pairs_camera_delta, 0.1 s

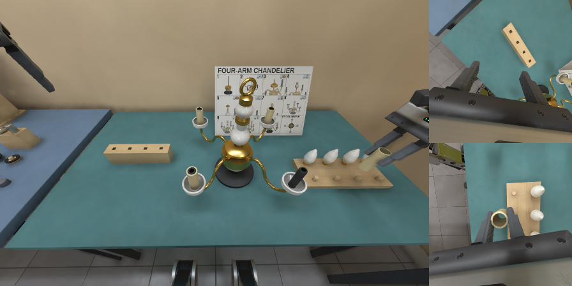R 410 34 361, -37 69 62, -19 -71 68, 25. L -354 -90 257, -8 53 84, 77 -50 40, 76. Base. Head 0 46. Camera 478, 0 -70 -72

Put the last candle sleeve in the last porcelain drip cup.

R: position x=-53 y=-7 z=-24 rotation rx=-0.5 ry=-4.9 rz=-4.3 grip=-25 | base forward=+0 left=+0 turn_left=+0.0 | head pan=+0.1 tilt=-0.2
